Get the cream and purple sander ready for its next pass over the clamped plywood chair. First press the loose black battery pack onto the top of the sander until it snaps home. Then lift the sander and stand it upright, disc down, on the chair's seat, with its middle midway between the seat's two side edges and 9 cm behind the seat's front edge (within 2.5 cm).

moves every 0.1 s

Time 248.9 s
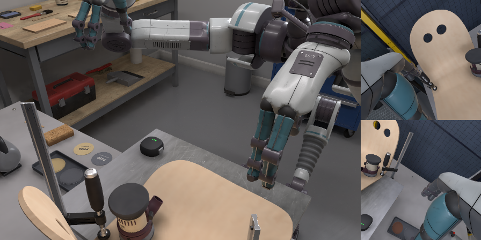C534 R453576459500600499441499419119t521486652i530630654m506630655e441607551 L539586352501600500558499582119t521514652i530370654m506370654e634613368

hold
R502503499t500503501i500497501m500496500e500499505
R505508496t500507501i500493501m500493500e500496511
R509514493t500510501i500490501m500490500e501492515
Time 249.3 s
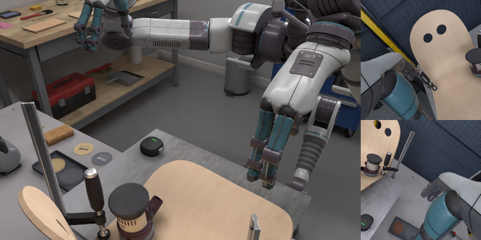C534 R454578458499600500441499419113t521491653i530624655m506625654e441606553 L539586352501600501558499582119t521514652i530370654m506370654e634613368

R513520489t500511501i500489500m500489500e501492518
R517527485t500505500i500496500m500499500e502491516
R522535483t500509501i500496501m500497500e501500507
R524539480t500500499i500499500m500498500e500508498
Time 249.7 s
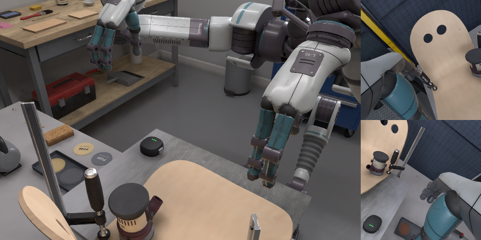C534 R460588453499600500441499419099t521500654i530617655m506620655e441603558 L539586352501600500558499582119t521514652i530370654m506370654e634613368

R525543479t500502500i500497500m500495500
R525543478t500501499i500499499m500495500
R526543479500499499500t500503500m500499500
R524544480t500514501i500493501m500496500
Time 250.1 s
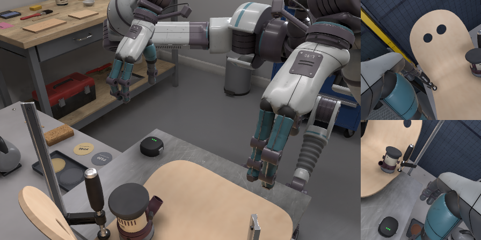C534 R472608443500600500442500419091t522503653i530615655m506615654e441609553 L539586352501600500558499582119t521514652i530370654m506370654e634613368

R521547483t499500500i500499500m500499500
R516548487t500498500
R512547491
R507541495
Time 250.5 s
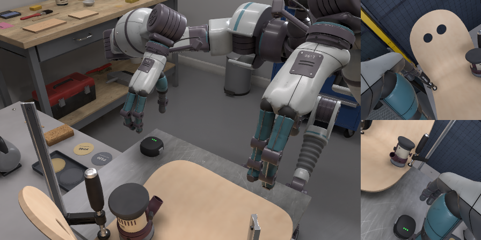C534 R478626438500600500442500419089t521504653i530613655m506613654e441618551 L539586352501600500558499582119t521514652i530370654m506370654e634613368

R504535498e501512509
R501526499e501507508
R501518500
R500509500
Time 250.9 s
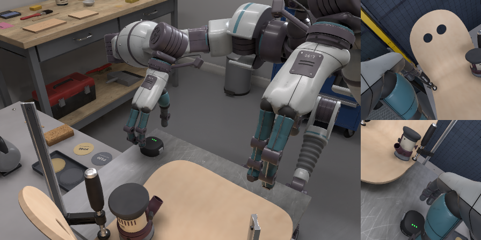C534 R479637437500600500442500419090t521503653i530613655m506613654e441622553 L539586352501600500558499582119t521514652i530370654m506370654e634614368

R500504500
hold
hold
R500501500
R500507500t500503500i500497500m500496500
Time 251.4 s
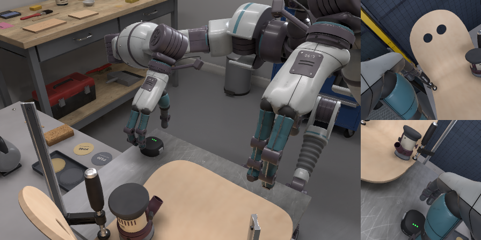C534 R479638437500600500442500419090t521503653i530613655m506613654e441622554 L539586352501600500558499582119t521514652i530370654m506370654e634613368

R500514500t500504500i500495500m500495500
R500521499t500504500
R500524499t500505500i500497500m500499500
R500521499t499500500i500499500m500499500
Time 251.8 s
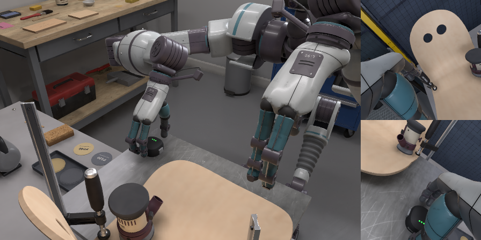C534 R479647437500600500442500419080t522508653i530609655m506609654e442626556 L539586352501600500558499582119t521514652i530370654m506370654e634613368

R500515500t500503500i500497500m500498500
R501508500t500499500i500499500m500499500
Ri500501500
Ri500501500m500501500
Rt500501500i500498500m500498500
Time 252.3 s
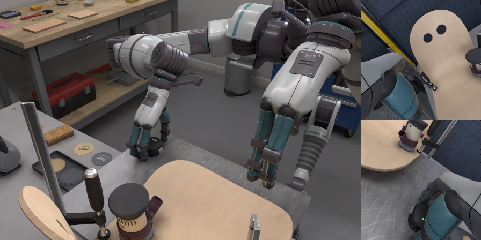C534 R479650436500600500442500419080t521508653i530608655m506608654e442627557 L539586352501600500558499582119t521514652i530370654m506370654e634613368

Rt500504500i500495500m500495500
hold
Rt500504500i500495500m500495500
Rt500504500i500495500m500495500
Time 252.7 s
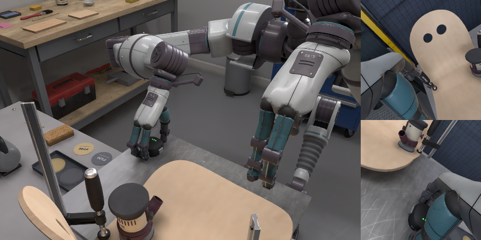C534 R479650436500600500442500419070t521512653i530602655m506602654e442627557 L539586352501600500558499582119t521514652i530370654m506370654e634613368

Rt500504500i500495500m500495500
Rt500504500i500495500m500495500
Rt500504500i500495500m500495500
Rt500504500i500495500m500495500
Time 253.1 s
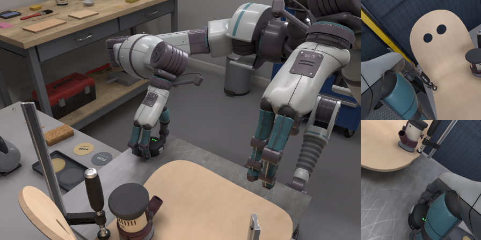C534 R479650436500600500442500419059t522517653i530596655m506597655e442627556 L539586352501600500558499582119t521514652i530370654m506370654e634613368

Rt500504500i500495500m499500500
Rt500504500i500495500m500501500
Rt500499500i500499500
Rt500508499i500495499m500496499
Rt501517498i500489498m500493499
Rt502525496i500484497m500491498
hold
Rt501525496i500484497m500490498
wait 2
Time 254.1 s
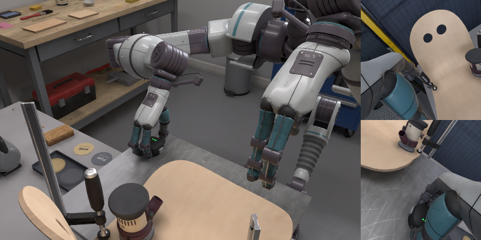C534 R479650436500600500442500419052t522520653i530592654m505594654e442627556 L539586352501600500558499582119t521514652i530370654m506370654e634613368

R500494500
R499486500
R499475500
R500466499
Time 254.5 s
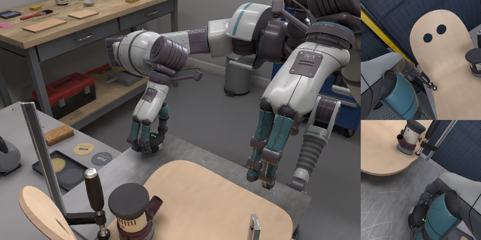C534 R479647436500600500442500419052t521520653i531591654m505594654e442625555 L539586352501600500558499582119t521514652i530370654m506370654e634613368

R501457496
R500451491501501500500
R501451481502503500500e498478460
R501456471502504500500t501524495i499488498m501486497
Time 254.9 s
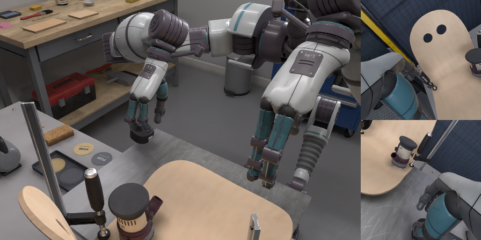C534 R479626433500600500440500420023t522539651i530578652m505587653e441618544 L539586352501600500558499582119t521514652i530370654m506370654e634613368

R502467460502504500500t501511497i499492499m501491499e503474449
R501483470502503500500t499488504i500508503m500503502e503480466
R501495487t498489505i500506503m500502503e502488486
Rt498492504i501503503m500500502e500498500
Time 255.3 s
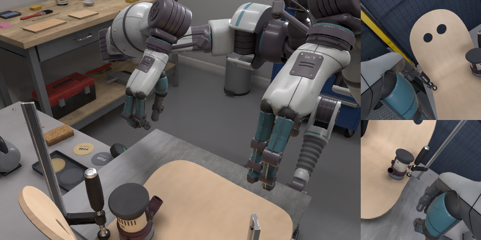C534 R480617421501600504437503422025t522537652i530580654m506585654e442610530 L539586351501600501558499582119t521514652i530370654m506370654e634613368

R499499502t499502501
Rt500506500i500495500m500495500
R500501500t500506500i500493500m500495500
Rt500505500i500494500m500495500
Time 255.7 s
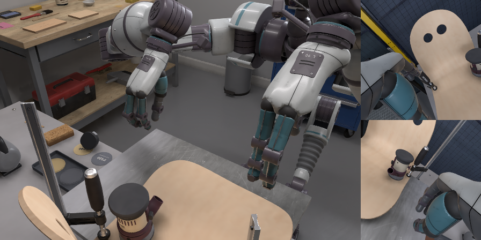C534 R480617422501600503437503422017t521540653i530576655m506579655e442610530 L539586352501600500558499582119t521514652i530370654m506370654e634613368

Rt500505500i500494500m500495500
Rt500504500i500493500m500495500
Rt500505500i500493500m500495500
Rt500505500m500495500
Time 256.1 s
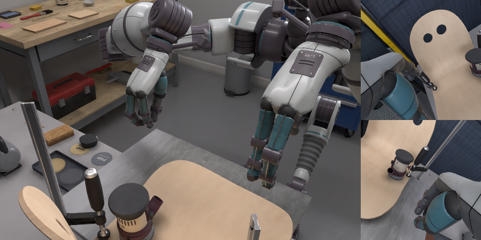C534 R480617422501600503437502422004t521546653i530568655m506573655e442610530 L539586352501600500558499582119t521514652i530370654m506370654e634613368

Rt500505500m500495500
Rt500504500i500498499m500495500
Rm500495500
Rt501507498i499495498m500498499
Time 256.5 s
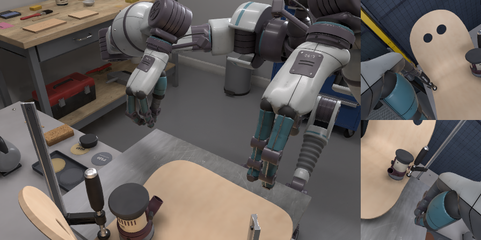C534 R480617422501600503437502422000t521550654i530565655m506567655e442610530 L539586352501600500558499582119t521514652i530370654m506370654e634613368

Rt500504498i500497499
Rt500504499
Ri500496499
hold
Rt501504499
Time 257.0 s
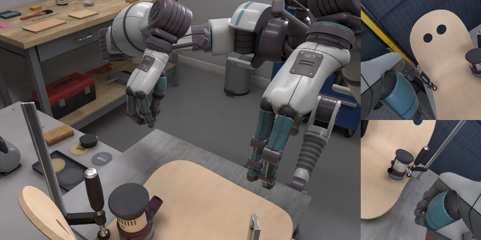C534 R480617422501600503437502422000t521551654i530565655m506567654e442610530 L539586352501600500558499582119t521514652i530370654m506370654e634613368

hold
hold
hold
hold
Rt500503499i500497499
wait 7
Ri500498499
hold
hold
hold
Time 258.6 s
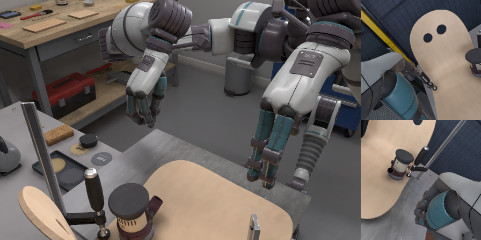C534 R480617422501600503437502422000t521551653i531566655m506567654e442610530 L539586352501600500558499582119t521514652i530370654m506370654e634613368

R494500505499503497500t500501499i499499499m500501500
R488500511498507494500t500486501i500514502m499515502
R480500519497512490500t500462502i501534503m499531503
R475501524496515487500t501458501i500544500m500543500
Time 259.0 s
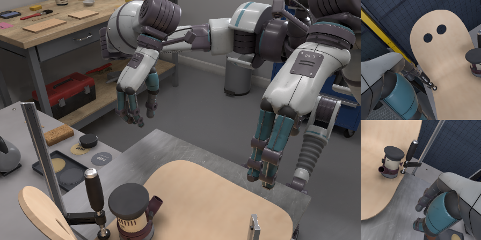C534 R475617427511599499429507430037t521530655i531587658m505587656e441612537 L539586352501600501558499582119t521514652i530370654m506370654e634613368

R470501527495518485500t500464499i499532498
R469503530496521483500t500480498i499518497m501519498
R469503531496522482500t500491498
R470504531496523483500m500502500
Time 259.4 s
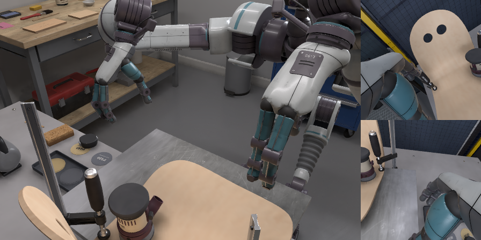C534 R464618437531594487416520450089t521503654i530612655m506613654e441615556 L539586352501600500558499582119t521514652i530370654m506370654e634613368

R470504530496523483500
R472505529497523483500
R473505529497524483500
R475506529498524483500e509494541
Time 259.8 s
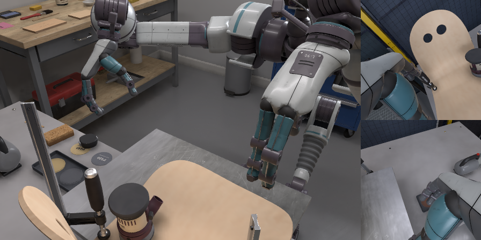C534 R452619450547582466412543482090t521503653i530613655m506613654e444615574 L539586352501600501558499582119t521514652i530370654m506370654e634613368

R476507529498525483500e511491542
R477507528498525484500e512493539
R478507528498525484500
R479509528499526483500
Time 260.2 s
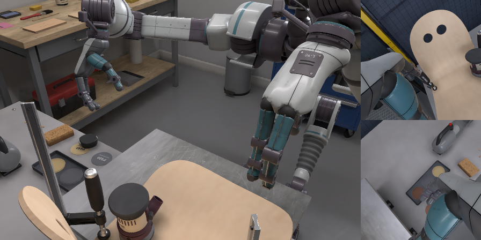C534 R442622461549568446424564511090t521503653i530613655m506613654e449612591 L539586352501600500558499582119t521514652i530370654m506370654e634613368

R480510526499526483500
R482510525500526484500
R483510525500527484500
R484510525500527484500
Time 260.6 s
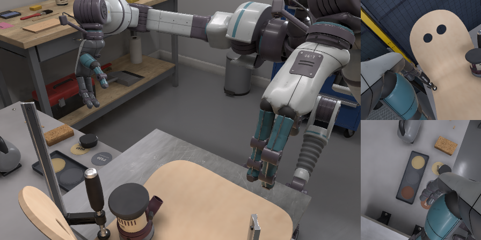C534 R435625470541557429447578533090t521503653i530613655m506613654e455608605 L539586352501600501558499582119t521514652i530370654m506370654e634613368

R485511524501527484500
R486512522501527483500
R487513521501527483500
R488513521501527484500
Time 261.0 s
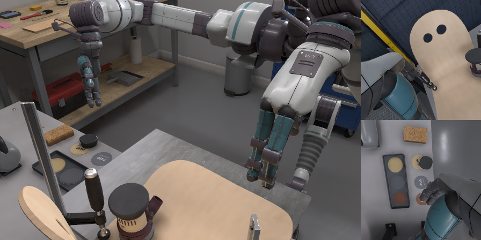C534 R428630480520549415490587548090t521503653i530613655m506613654e460603614 L539586352501600501558499582119t521514652i530370654m506370654e634613368

R489513520502528484500
R490514519502528483500e510495514
R491515517502528483500
R492515516502528483500
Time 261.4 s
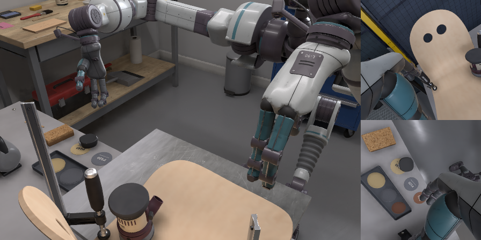C534 R423635487499548412526585546090t521503653i530613655m506613654e465600621 L539586352501600501558499582119t521514652i530370654m506370654e634613368

R492516515502528483500
R493516514502528483500
R493516513502528483500
R494517512503528482500
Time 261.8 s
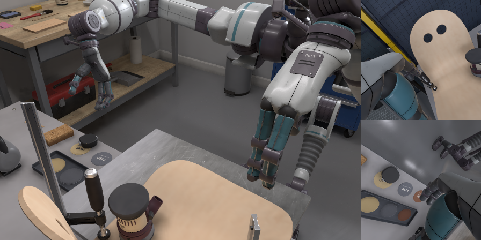C534 R419643493474555421566570526090t521503653i530613655m506613654e468597624 L539586352501600500558499582119t521514652i530370654m506370654e634613368

R494519511503528482500
R494519510502529482500
R495519509502529482500
R495520508502528482500e501499501
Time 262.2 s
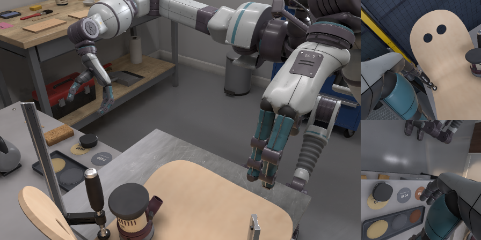C534 R416651498460565435585552499090t521503653i530613655m506613654e470595626 L539586352501600500558499582119t521514652i530370654m506370654e634613368

R495522507502528482500e500501500
R495522506502529482500e500500500
R496523505502529482500
R497523504501528482500
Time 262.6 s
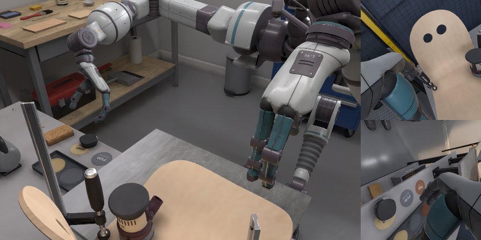C534 R414661501456578455588529463090t521503653i530613655m506613654e470595626 L539586352501600500558499582119t521514652i530370654m506370654e634613368

R497526504501528481500
R496526503500529481500
R496526502500527483500
R498524501500524485500
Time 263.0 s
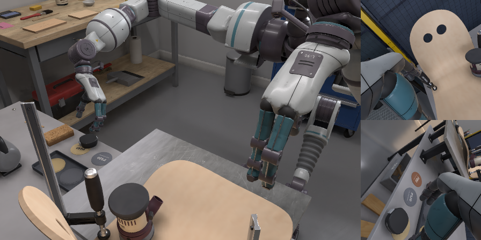C534 R412673503465590474568505426090t521503653i530613655m506613654e469595625 L539586352501600500558499582119t521514652i530370654m506370654e634613368

R499521500500517489500e497505497
R499518500500509494500e499506500
R499514500499504498500
R500511501
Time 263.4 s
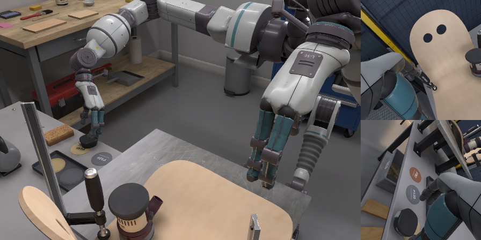C534 R412681503470593478557499418090t521503653i530613655m506613654e468597624 L539586352501600500558499582119t521514652i530370654m506370654e634613368

hold
hold
R500500500
hold
R500501500t500504501i500499500m500498500
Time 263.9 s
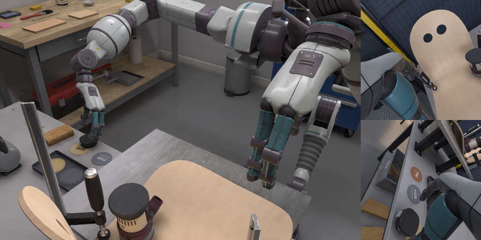C534 R412682503470593478557500418090t521503653i530613655m506613654e468597624 L539586352501600500558499582119t521514652i530370654m506370654e634613368

R499505500t500505501i500496500m500495500
R499510500t500505500
R498516500t500499500i500501500m499500500
R498519500t500503500i500499500m500499500
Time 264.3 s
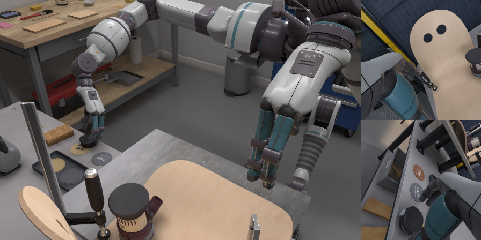C534 R412685503470593478557500418082t522507653i530610655m506609655e467598623 L539586352501600500558499582119t521514652i530370654m506370654e634613368

R498521499t500501500
R498520499500501500500i500499500
R499516500t500507500i500496500m500497500
R499510500t500513500i500492500m500495500
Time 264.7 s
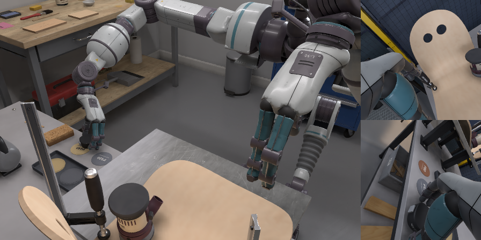C534 R411694503470593478557499418079t522509653i530609655m506608655e465600621 L539586352501600500558499582119t521514652i530370654m506370654e634613368

R500504500t500499500i500499500m499500500
Rm500502500
Ri500504500
R500501500t500501500i500499500m500497500
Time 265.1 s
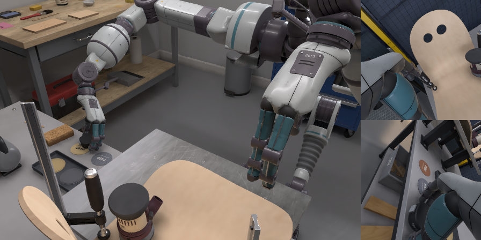C534 R411694503470593478557499418078t521509653i530607655m506608655e465600621 L539586352501600500558499582119t521514652i530370654m506370654e634613368

Rt500504500i500496500m500495500
Ri500496500m500495500
Rt500504500i500496500m500495500
Rt500504500i500496500m500495500
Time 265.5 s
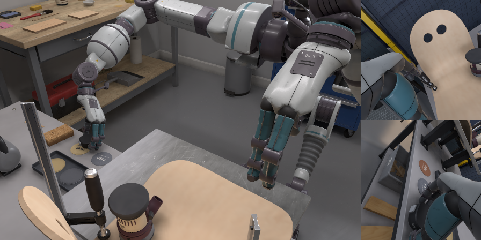C534 R411694503470593478557499418069t522514654i529605655m506602655e465600621 L539586352501600500558499582119t521514652i530370654m506370654e634613368

Ri500496500m500495500
Rt500503500i500496500m500495500
Rt500503500i500495500m500495500
Rt500503500m500495500
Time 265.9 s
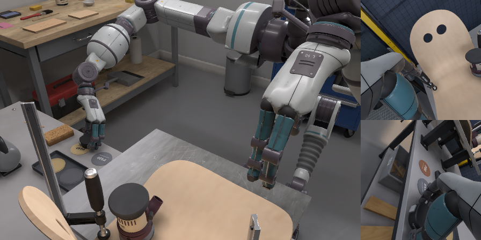C534 R411694503470593478557499418061t522517654i529601655m506596655e465600621 L539586352501600500558499582119t521514652i530370654m506370654e634613368

Rt500504500i501495500m500495500
Rt500499500i501495500m500500499
Ri501495500m500501500
Ri500495500
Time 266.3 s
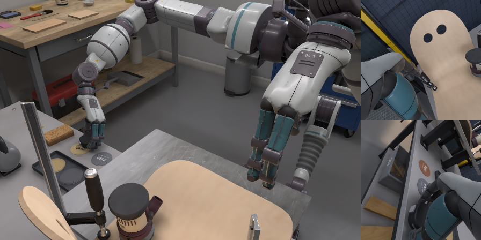C534 R411694503470593478557499418060t522517654i530598655m506596654e465600621 L539586352501600500558499582119t521514652i530370654m506370654e634613368

Ri500495500
Ri500495500
Ri500494500
Ri500494500
Rt500503500i500498500m500499500
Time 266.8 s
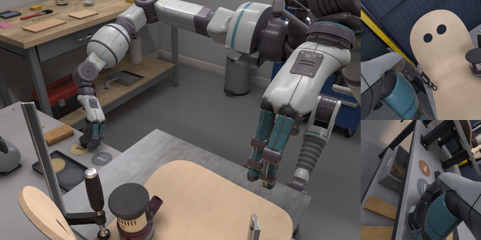C534 R411694503470593478557499418058t522516654i529593655m506596655e465600621 L539586352501600500558499582119t521514652i530370654m506370654e634613368

Rt500509499i500496499m500497499
Rt500515498i500493498m500495498
Rt501515498i500491498m500495499
Rt501515498i500489498m500494499
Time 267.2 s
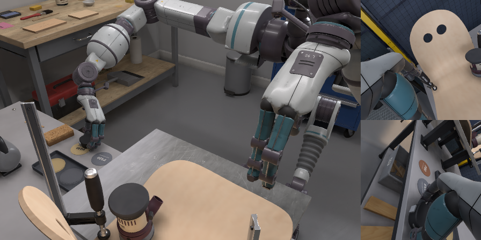C534 R411694503470593478557499418055t522519653i529594654m505595654e465600621 L539586352501600500558499582119t521514652i530370654m506370654e634613368

hold
hold
hold
R499495499501500499500
R498487499501501498500
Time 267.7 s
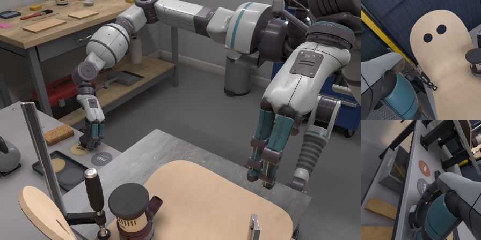C534 R411694503470593479557499418054t522519653i529593654m505594654e465600621 L539586352501600500558499582119t521514652i530370654m506370654e634613368

R497477497500502497500
R497468497500502495500
R496460496500503493500
R495455495500503492500
